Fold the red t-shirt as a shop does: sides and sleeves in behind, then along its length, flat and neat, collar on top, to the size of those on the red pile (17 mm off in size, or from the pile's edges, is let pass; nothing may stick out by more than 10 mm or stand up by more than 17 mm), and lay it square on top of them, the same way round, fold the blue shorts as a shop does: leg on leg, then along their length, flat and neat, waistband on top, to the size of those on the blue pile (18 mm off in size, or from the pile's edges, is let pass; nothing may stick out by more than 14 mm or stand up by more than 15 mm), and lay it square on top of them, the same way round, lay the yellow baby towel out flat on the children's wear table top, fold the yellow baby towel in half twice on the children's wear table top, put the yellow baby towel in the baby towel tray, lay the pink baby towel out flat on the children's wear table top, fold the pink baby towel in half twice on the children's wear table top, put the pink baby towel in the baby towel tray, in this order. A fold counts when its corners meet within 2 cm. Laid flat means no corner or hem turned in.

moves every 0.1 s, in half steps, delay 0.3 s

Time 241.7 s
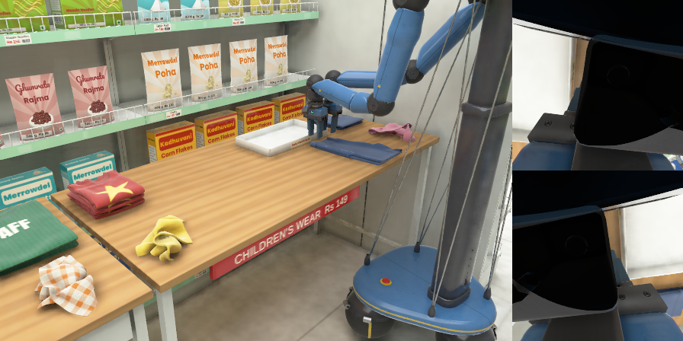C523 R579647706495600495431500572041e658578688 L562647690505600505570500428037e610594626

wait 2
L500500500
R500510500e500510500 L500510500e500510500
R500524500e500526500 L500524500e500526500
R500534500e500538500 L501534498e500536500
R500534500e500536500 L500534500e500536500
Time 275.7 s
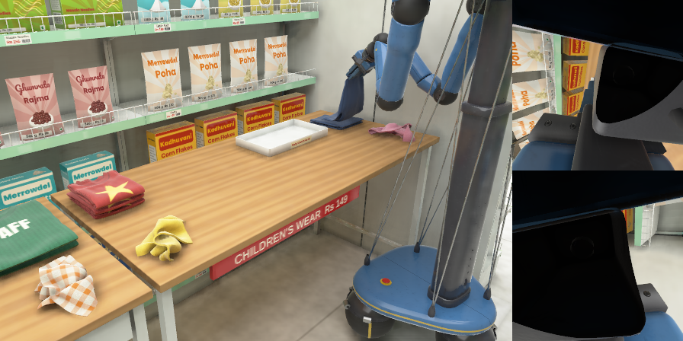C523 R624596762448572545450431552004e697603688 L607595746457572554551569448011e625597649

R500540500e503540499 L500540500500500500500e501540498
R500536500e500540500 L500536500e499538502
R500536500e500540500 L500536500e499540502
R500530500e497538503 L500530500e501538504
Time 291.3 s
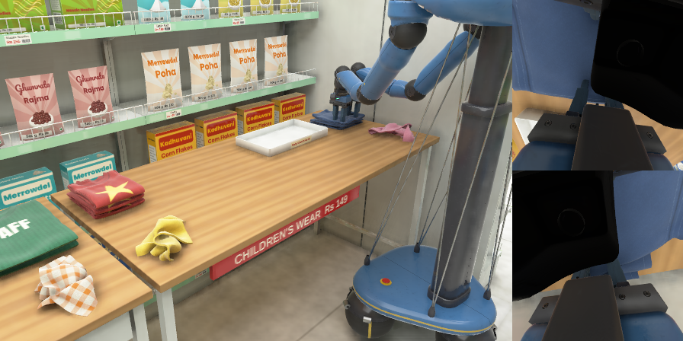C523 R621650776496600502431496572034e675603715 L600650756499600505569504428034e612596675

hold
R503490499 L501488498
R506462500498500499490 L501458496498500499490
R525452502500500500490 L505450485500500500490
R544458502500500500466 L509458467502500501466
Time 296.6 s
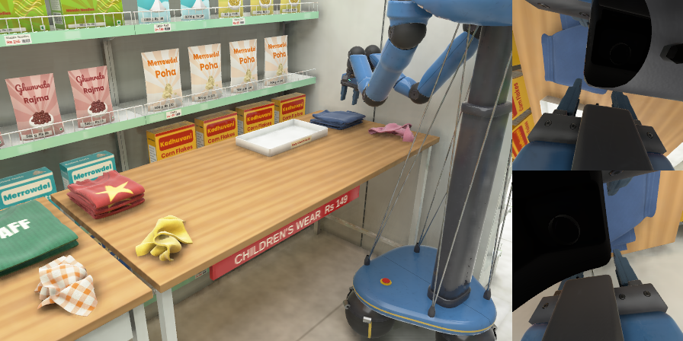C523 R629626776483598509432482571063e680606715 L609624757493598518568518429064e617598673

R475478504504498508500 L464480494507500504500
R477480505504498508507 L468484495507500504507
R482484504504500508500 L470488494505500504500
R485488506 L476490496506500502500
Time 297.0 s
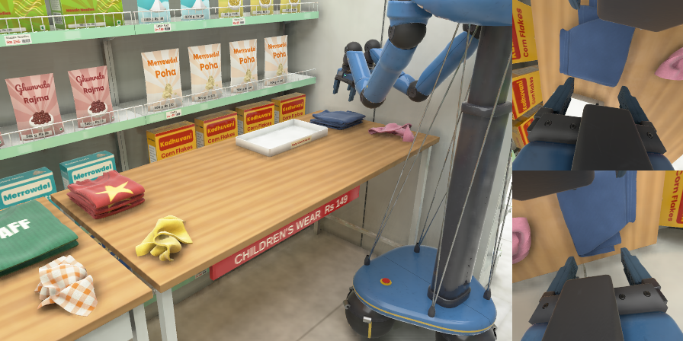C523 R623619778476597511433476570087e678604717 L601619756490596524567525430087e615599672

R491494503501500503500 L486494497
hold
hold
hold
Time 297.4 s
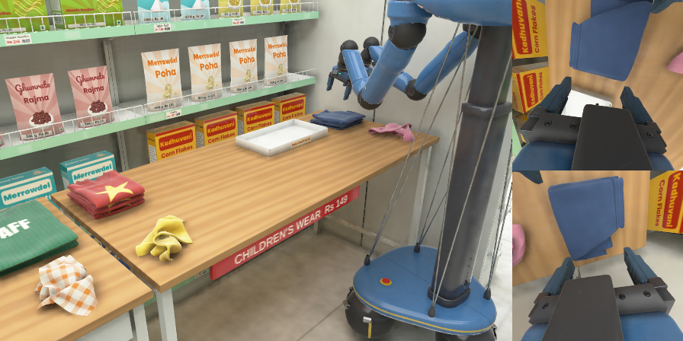C523 R619616779472595513434471569094e677603717 L595616755488595529566529431094e613600670

R501502498500500500497 L503502499498500499497
R501506496499500497487 L503508499498500499487
R501512492499500496500 L501514496496500499500
R500520487497500495473 L502520494494500498479
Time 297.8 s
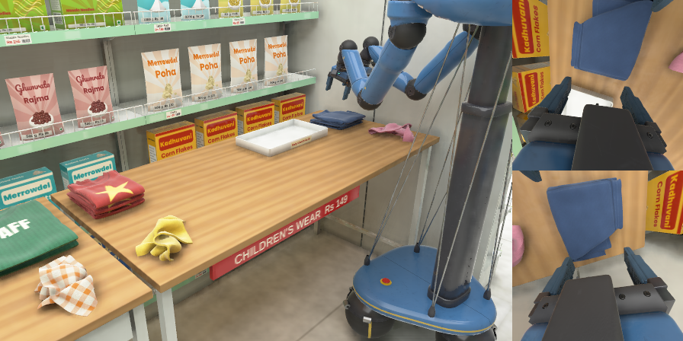C523 R619616779472595513434471569094e677603717 L595616755488595528567529431094e613600670

R502528482496500492500 L504526493492500497500
R503534478496500492480 L507534492492500497480
R502540475494502492500 L506538489491500495500
R501544473493502489472 L507544485489500494473
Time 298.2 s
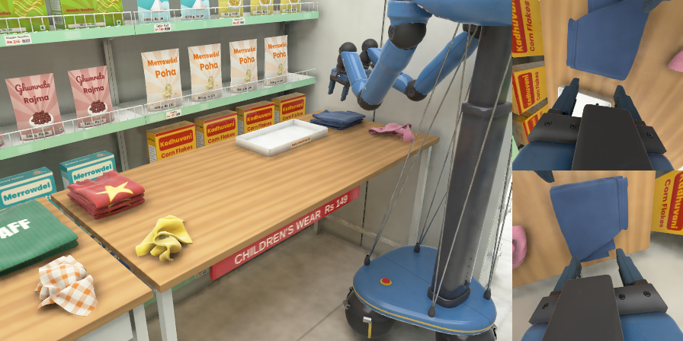C523 R619622776477597511432476570059e677604715 L596622754489597523567524430059e613601670

R501548471494500487500 L507548485487498494500
R504552470494500487467 L509552486487498494467
R503554467494502485500 L508554484487500494500
R503554467494502487500 L510556484485500493500
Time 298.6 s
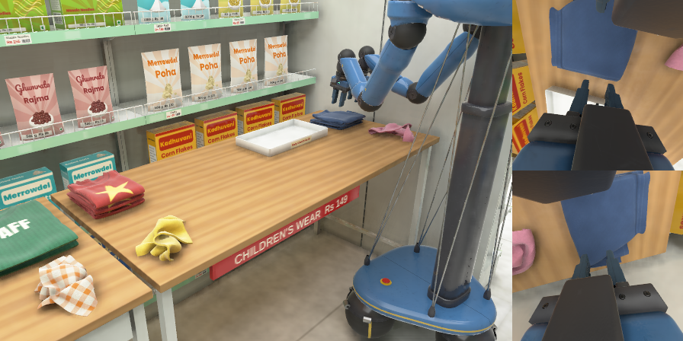C523 R620631771484599507431484571024e677606711 L597631752493599516568516429025e613602669

R506556475493500489500 L509556486489500494500
R509554486494500492500 L508554490494500494500
R506544496497500497500 L504546495
R503532499 L501530498
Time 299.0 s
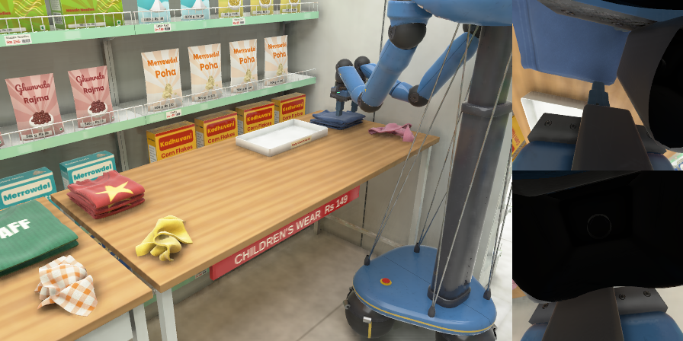C523 R621644764494600502431494572000e677608708 L599643748498600506569506428000e613602668

R502516501 L501514498500500500500
R503510499 L500504500
R502494501 L499488502
R501476503 L497468503
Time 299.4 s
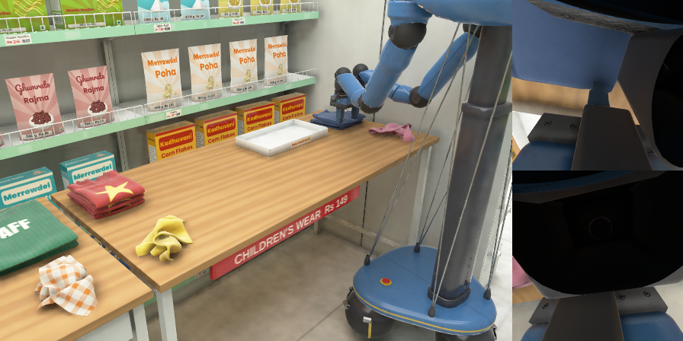C523 R621649763495600501431496572000e678609707 L599650747500600505569504428000e612603667

R506464508 L490460509
R513462511 L485464514
R515478511 L484480516
R513500511 L484500516
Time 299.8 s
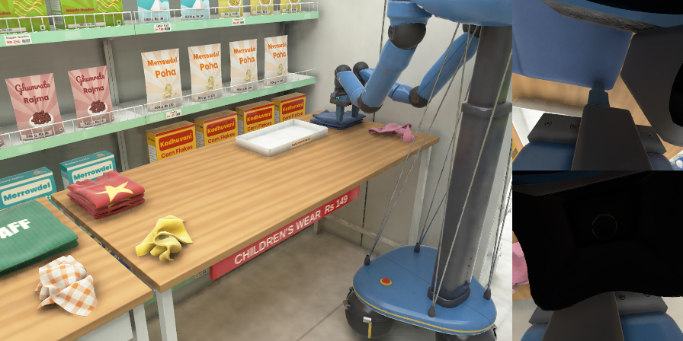C523 R622644765496600501431496572000e678608708 L598644749500600505569504428000e612602668

R508524509 L490524509
R503538505 L496536505
R500536500 L500536500
R501528498 L501528498
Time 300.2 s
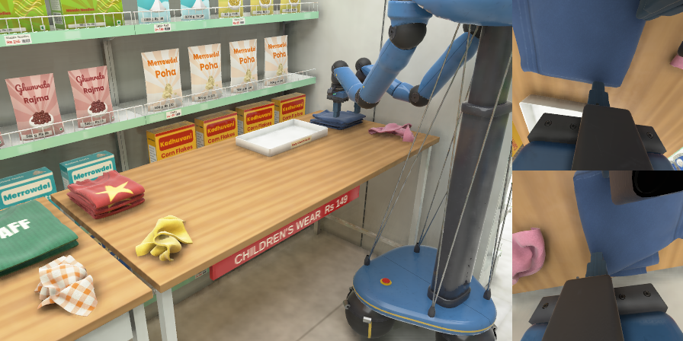C523 R625645766495600501431496572000e679608709 L595645752500600504569503428000e610599671

R501516498 L501516498
R503508499 L500504500
R502490501 L498486499
R503472505 L497466503
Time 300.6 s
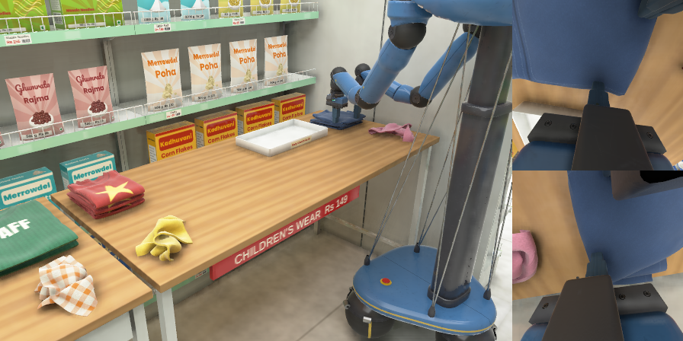C523 R624650766495600501431496572000e679609708 L595650752500600505569504428000e610600671

R506462527 L490458509
R513462551 L484460516
R515480562 L484482518
R516504560 L484502518
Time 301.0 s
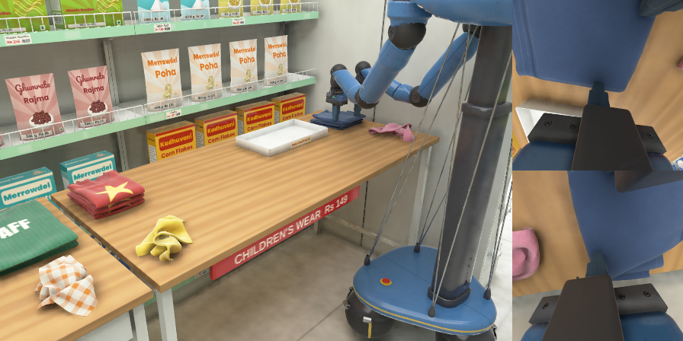C523 R625645769496600501431496572000e678607710 L594644753500600505569504428000e610598672

R511524537 L490524511
R504536512 L496536505
R503540503 L500538500
R503534503 L501530503
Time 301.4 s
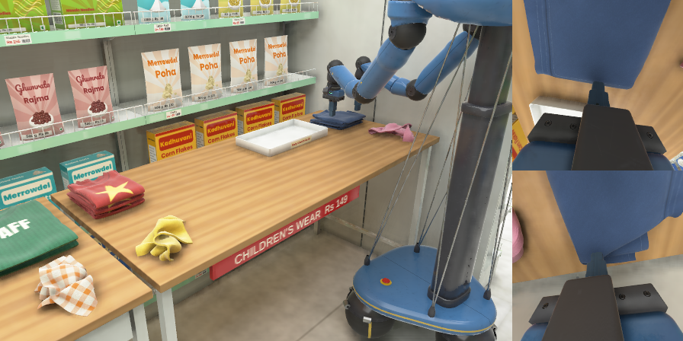C523 R628645780497600503431496573000e677603717 L591645756500600505569503428000e608595676

R503520503 L501518503
R502508501 L502502501
R503488499 L500484500
R499468502 L499468504
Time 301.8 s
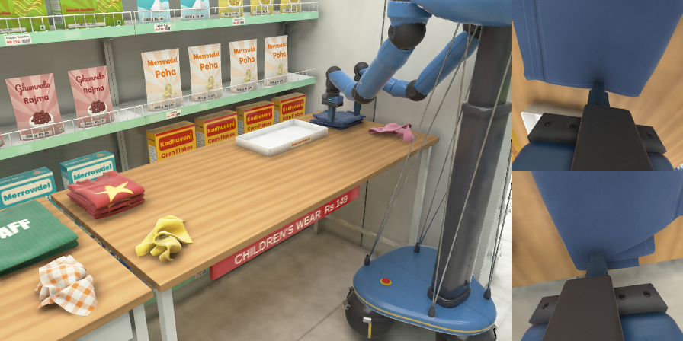C523 R628650781498600503431496572000e677604716 L591650756500600505569504428000e608595675

R485456518498500506500 L492460512501500503500
R468456533501498509500 L485462518504500506500
R459474539502498507500 L480482521504500506500
R460498537500498506500 L480504523503500503500
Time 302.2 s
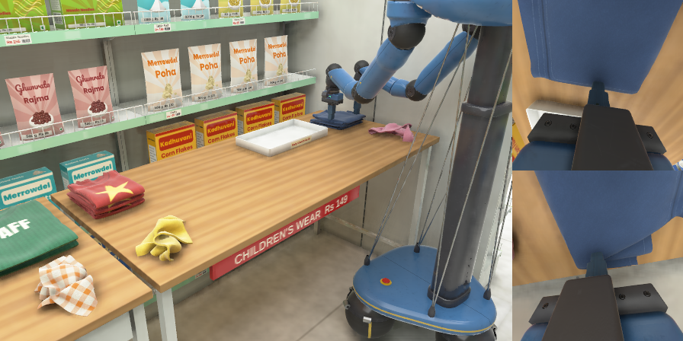C523 R626646782496600502431496573000e676602718 L590644757499600505569504428000e608594676

R473522523 L487524515
R490538509 L496536505502500501500
R500538500 L502536501
R501530498 L503530499
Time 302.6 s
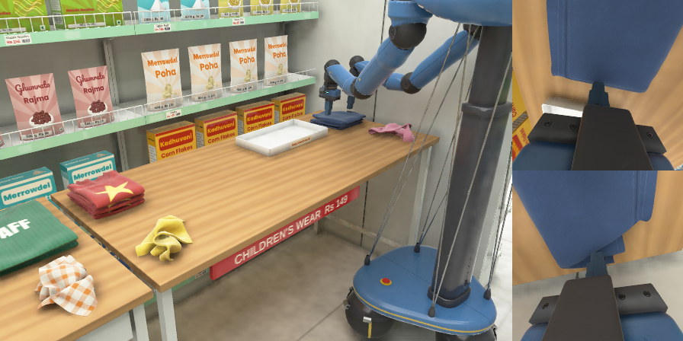C523 R619645789493600505431492572000e672596723 L586644761497600507569508428000e606591679

R501516498 L503516499
R501504498499500502500 L501504498
R500492500 L500492500
R500476500 L500476500
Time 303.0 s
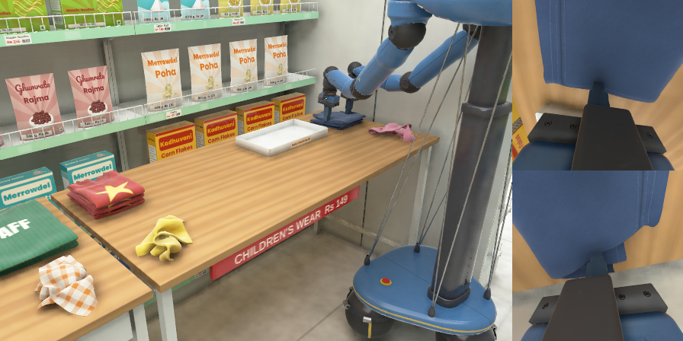C523 R618650789493600504431492572000e672596723 L586650761496600509569509428000e606591678

R500460500 L502460501
R501452498499500502514 L503452499499500502514
R501450496503500505511 L503450499503500503511
R501450496506498508527 L503452499509500505527
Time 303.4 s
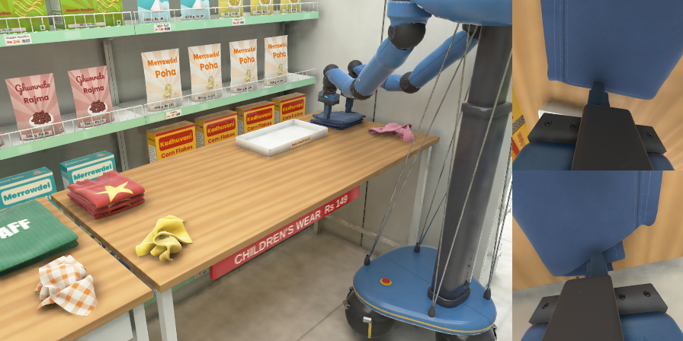C523 R618646789492600504431492572000e672596723 L586646761496600508569509428000e606592678

R504452495507498511500 L504454495511500506500
R505452491507500511538 L507454492512500508540
R506450487508500513500 L511452491514502509532
R508452484508498515540 L517452487512502508534
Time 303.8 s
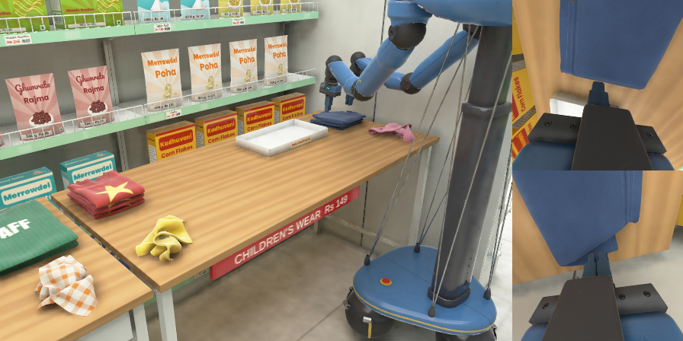C523 R618635788487599508431485571011e673598722 L587635761493599514568515429012e608594676

R507454479508498513536 L520454484512500508500
R508458477508500513536 L522458484514500509519
R508464477506500513500 L522464484512502508500
R508466477507500511519 L522468484511502506512
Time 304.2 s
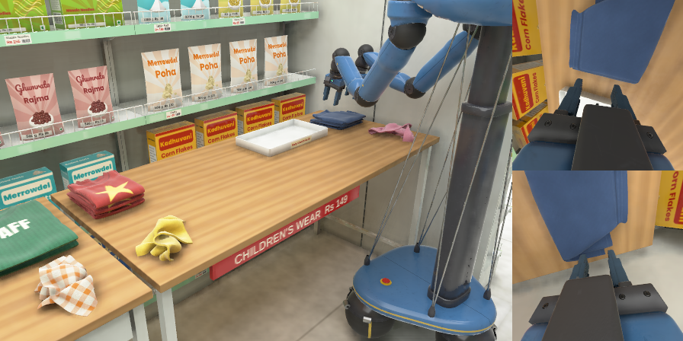C523 R620624785476596515433473569053e677602718 L590624758486596524567527430060e611599672

R506472475507500511500 L522472484511500506500
R506476477506498508508 L522478484508500507508
R507482479506498508500 L520482486509500505500
R506486483504500508500 L515486486507500504500
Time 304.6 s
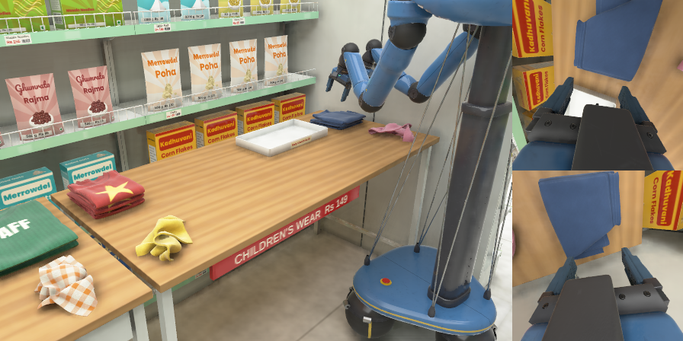C523 R622617779468592520436463567086e680606714 L595617755481592533564537433086e615603667

R503492491 L509492492
hold
hold
hold
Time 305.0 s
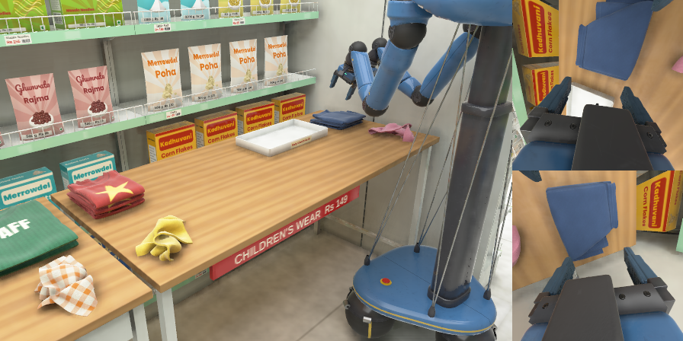C523 R623613776463590523437458566094e682609711 L599613752478590538563543435094e617606664

hold
hold
L500500500
hold
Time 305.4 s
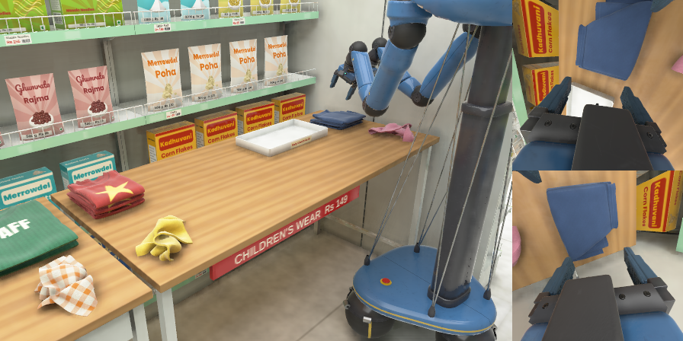C523 R623614776463590523437458566094e682609711 L598614752478590537563542435094e617606664

hold
hold
R501496498 L500494500
R501484498e501486498 L500482500e500486500
R500468500e501468498 L501468498e501468498
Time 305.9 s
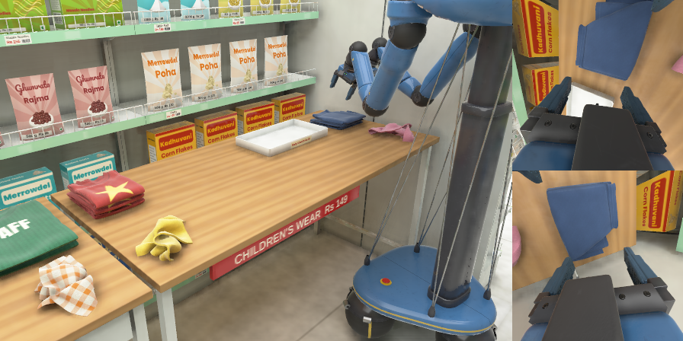C523 R623614776463590523437458566094e682609711 L598614752478590537563542435094e617606664

R500454500e500458500 L501456498e500458500
R501446498e497456503 L501448498e499456504
R501450498e497458503 L500450500e499458504
R500460500e500462500 L500460500e500462500
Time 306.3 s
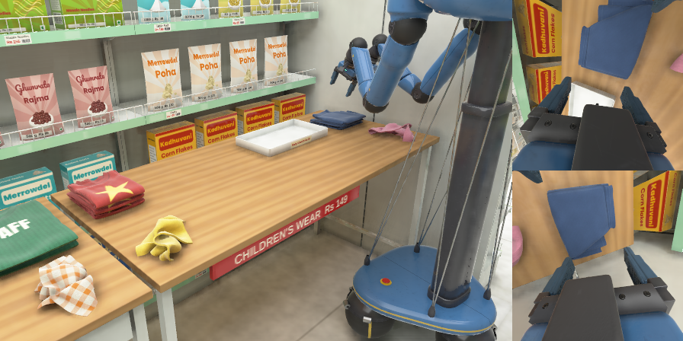C523 R623605776463590523437458566094e682602711 L598605752478590537563542435094e617599664

R499464502e501462498 L500462500e501462498
R500462500e501460498 L500462500e501460498
R500464500e503462497 L500466500e499462496
R501478498e504470493 L500478500e500470494
